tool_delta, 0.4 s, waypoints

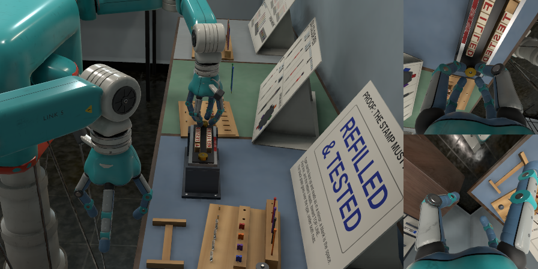R -119 498 618, 0 100 0, 100 0 0, 57, tips 0 -35 123, 96 0 109, 0 35 123, -95 0 110. L 31 564 1088, -1 100 0, -43 0 -90, 27, tips 0 20 124, 20 0 123, 0 -20 123, -20 0 124. Base. Camera 678, 2 49 87, 100 -5 0

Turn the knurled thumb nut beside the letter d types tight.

R500500501500500500501t500500500i500500500m500500500r498500498 L500500501500500390499t500500500i500500500m500500500r501500500 B500500500
